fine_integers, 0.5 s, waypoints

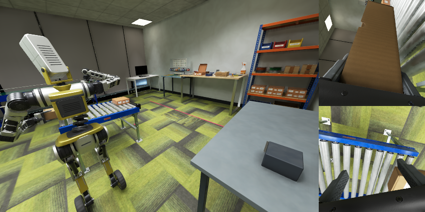R 388 -222 1032, 16 6 -98, -37 93 0, 100. L 578 144 831, 53 -84 -6, 0 7 -100, 80. Base. Camera -1013 60 1282, 68 -63 -36, -70 -72 -6
38769,-22183,103234,-5651,29158,480,9958,57761,14431,83052,-5315,19637,-18279,8021,0,0,0

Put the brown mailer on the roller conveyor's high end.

38749,-22212,103245,-5621,29144,483,9958,57448,13744,80220,-5408,19364,-18429,7018,8,-10,-1
